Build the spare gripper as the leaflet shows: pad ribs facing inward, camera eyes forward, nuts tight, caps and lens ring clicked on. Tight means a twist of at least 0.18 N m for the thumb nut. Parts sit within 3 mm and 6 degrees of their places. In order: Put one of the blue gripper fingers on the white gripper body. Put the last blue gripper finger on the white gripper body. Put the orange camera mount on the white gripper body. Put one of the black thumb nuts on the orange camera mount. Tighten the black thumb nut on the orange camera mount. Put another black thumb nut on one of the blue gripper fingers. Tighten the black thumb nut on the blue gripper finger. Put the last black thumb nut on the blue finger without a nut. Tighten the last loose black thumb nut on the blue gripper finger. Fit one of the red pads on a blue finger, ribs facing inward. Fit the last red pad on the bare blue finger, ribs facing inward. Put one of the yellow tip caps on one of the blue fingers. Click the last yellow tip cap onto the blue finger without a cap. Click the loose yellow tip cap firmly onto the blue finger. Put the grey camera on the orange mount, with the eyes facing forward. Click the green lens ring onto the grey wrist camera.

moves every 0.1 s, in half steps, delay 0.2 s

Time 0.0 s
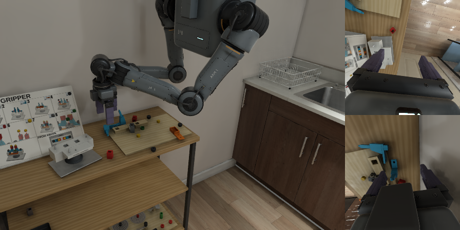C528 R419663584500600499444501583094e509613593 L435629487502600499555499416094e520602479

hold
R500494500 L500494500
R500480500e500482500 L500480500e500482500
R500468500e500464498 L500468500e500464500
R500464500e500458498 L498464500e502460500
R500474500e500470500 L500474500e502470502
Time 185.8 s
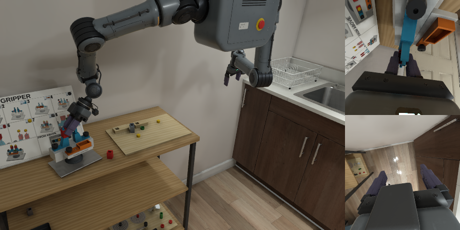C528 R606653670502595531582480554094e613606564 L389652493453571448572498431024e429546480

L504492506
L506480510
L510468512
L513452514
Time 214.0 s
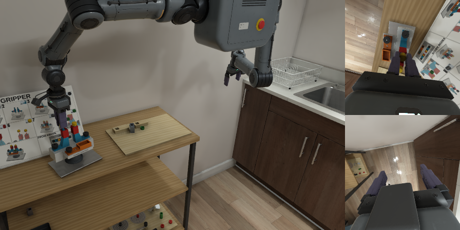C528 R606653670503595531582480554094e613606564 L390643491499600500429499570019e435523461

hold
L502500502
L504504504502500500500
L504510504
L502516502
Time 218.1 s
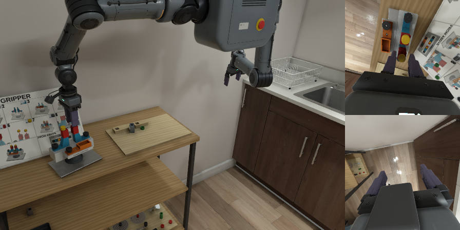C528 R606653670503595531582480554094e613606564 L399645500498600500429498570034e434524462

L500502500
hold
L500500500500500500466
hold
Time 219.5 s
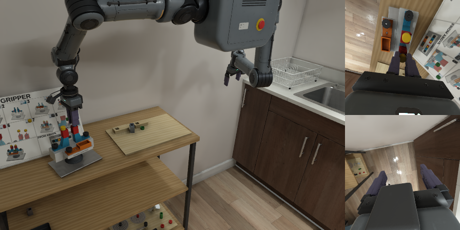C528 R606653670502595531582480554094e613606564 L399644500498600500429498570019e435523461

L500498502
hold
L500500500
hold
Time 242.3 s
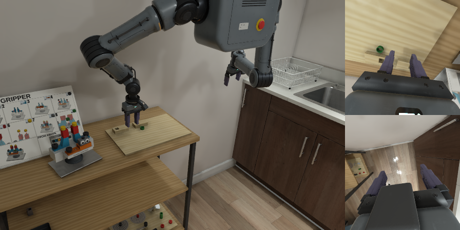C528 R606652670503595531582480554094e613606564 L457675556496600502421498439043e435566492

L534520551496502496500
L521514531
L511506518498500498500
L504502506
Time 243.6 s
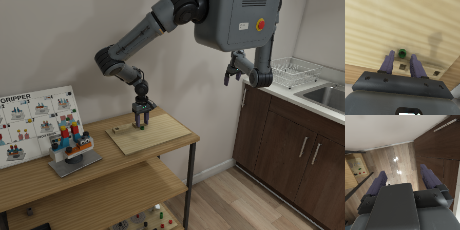C528 R606653670502595531582480554094e613606564 L466684568500600498420498440043e441577507

L500516498e502500506
hold
L498502502
hold
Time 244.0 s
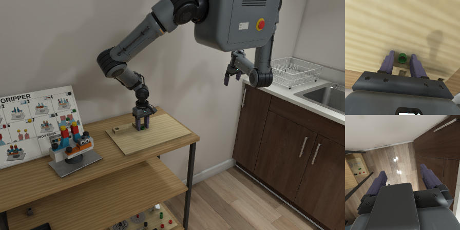C528 R606652670502595531582480554094e613606564 L466688568499600499421499439043e442578508

L500500500500500500460
L500498500500500500460
L500498500500500500460
hold
hold
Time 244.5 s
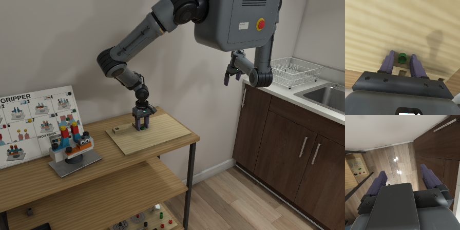C528 R606653670502595531582480554094e613606564 L466688568499600499421499439043e442578507

L500500500500500500468
hold
hold
hold
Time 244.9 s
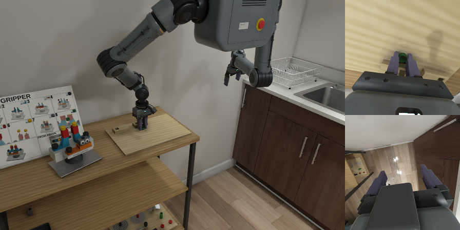C528 R606653670502595531582480554094e613606564 L466688568499600499421499439022e442578507

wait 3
L500494500
L500486500
L500468500
L500450500
L496434498
L492428494
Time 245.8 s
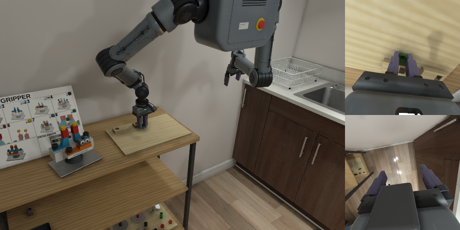C528 R606653670502595531582480554094e613606564 L466683568499600499421499439022e440575506

L481434479498502500500
L470444459
L456460438500504498500
L443474424500504498500
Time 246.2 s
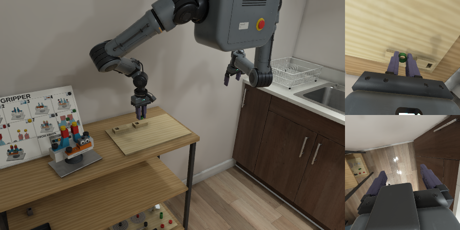C528 R606652670502595531582480554094e613606564 L463668565499600499421498439022e435567499

L441478416500504500500
L443478414500504500500
L441480414500504500500
L439478414500504500500
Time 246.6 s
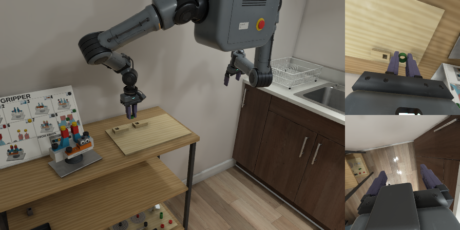C528 R606652670502595531582480554094e613606564 L451661547500600498419499442022e431554482

L439478414500506500500
L439480414
L439480416500504500500
L439478416500504500500
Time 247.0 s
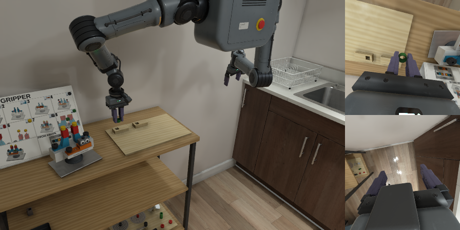C528 R606653670502595531582480554094e613606564 L437657528499600498417499445022e432537469

L439476412500504500500
L439476412500504500500
L441478416500504500500
L447482424500504500500
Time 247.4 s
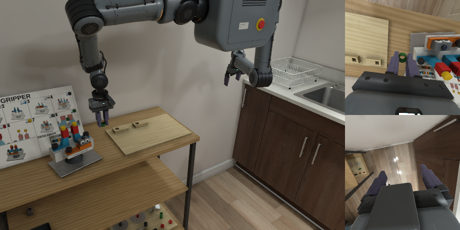C528 R606653670502595531582480554094e613606564 L423651509499600498415499447022e435523461

L458492438500504500500
L466504455e506498492
L479514473
L492518488500502500500
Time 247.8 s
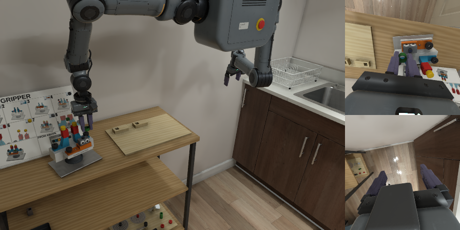C528 R606653670502595531582480554094e613606564 L412649493500600499413499450022e436517459

L498518496
L500514500
L500510500
hold
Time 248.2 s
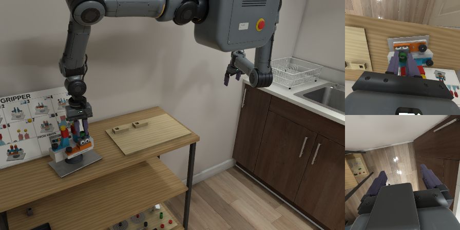C528 R606652670503595531582480554094e613606564 L410653491500600499413499451022e436520459

hold
hold
L502502500
L502506500
L502510500
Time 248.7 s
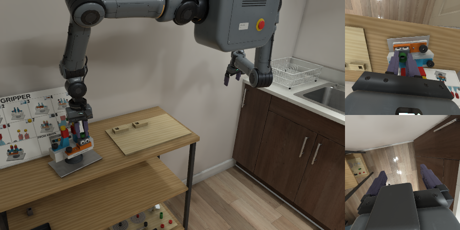C528 R606653670503595531582480554094e613606564 L410653491500600499413499451022e436520459

L502514500
L502514500
L502510500
L500508500
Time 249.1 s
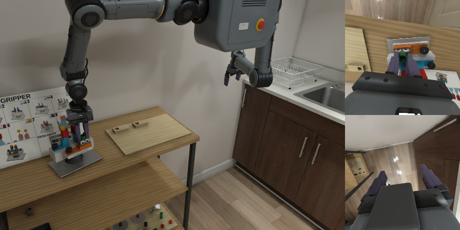C528 R606653670502595531582480554094e613606564 L410656491500600499413499451022e435522460

L502508500
hold
L502506500
L502502500
L502498500
L502494500
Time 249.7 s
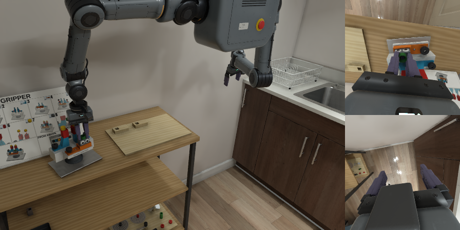C528 R606653670502595531582480554094e613606564 L410656491499600499413499451022e435522460

L500494500
L500496500
hold
hold
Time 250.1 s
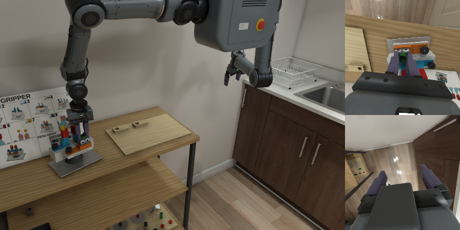C528 R606652670502595531582480554094e613606564 L411655491500600499413499451022e436522460

hold
L500502500
L500504500498500500500
L502506500
hold
L502502498
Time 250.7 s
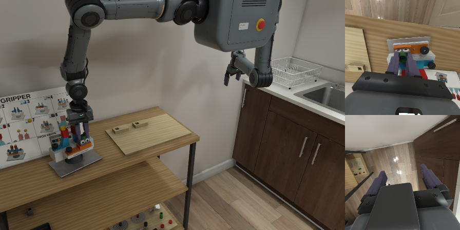C528 R606652670502595531582480554094e613606564 L411656491499600498413498451022e435522460

hold
hold
L502502498500500500515
hold
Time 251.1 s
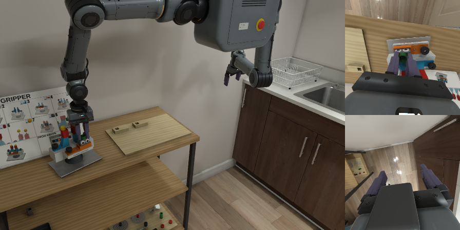C528 R606653670502595531582480554094e613606564 L411656491499600498413498451022e435522460

hold
L500502500498500498500
hold
L498500502
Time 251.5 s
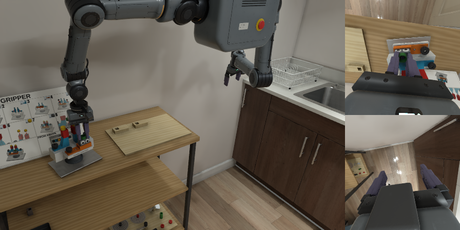C528 R606653670502595531582480554094e613606564 L411656491499600498413498451027e435522460

L500498500
L500494500
L502482498
L504466494
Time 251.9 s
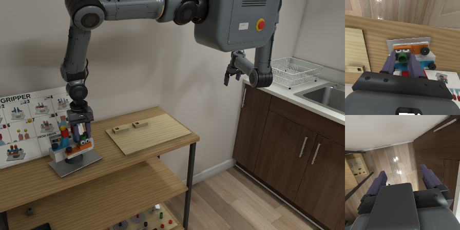C528 R606653670502595531582480554094e613606564 L411656491500600498413499451037e435522460

L507452486
L511438478
L517432473
L519432473
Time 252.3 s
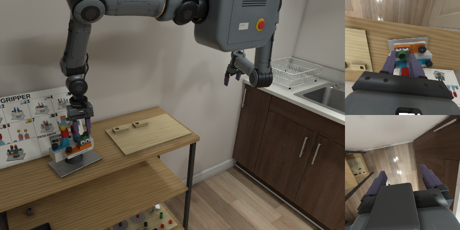C528 R606652670502595531582480554094e613606564 L412647489500600498413499451037e438512457

L517446477
L511464484
L506480492
L502492498
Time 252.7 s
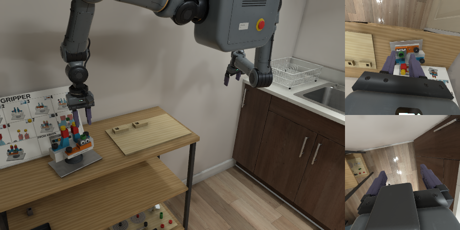C528 R606653670502595531582480554094e613606564 L416634483500600498413498451037e444500454

hold
hold
hold
hold
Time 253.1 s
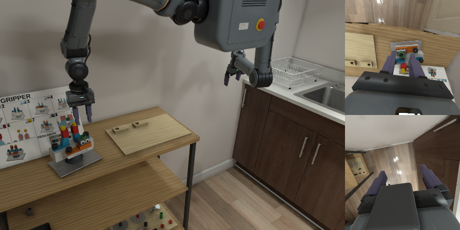C528 R606652670502595531582480554094e613606564 L416632483500600498413499451037e444499454

hold
hold
hold
hold
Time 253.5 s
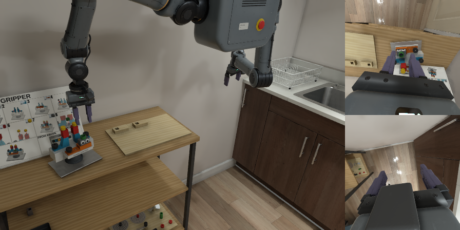C528 R606653670502595531582480554094e613606564 L416632483500600498413499451037e444499454

hold
hold
hold
hold
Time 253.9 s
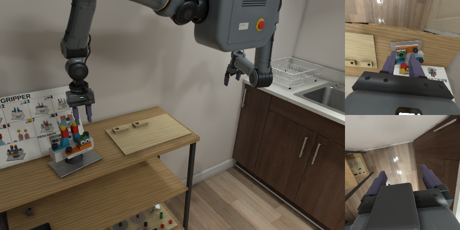C528 R606653670503595531582480554094e613606564 L416632483500600498413499451037e444499454

done
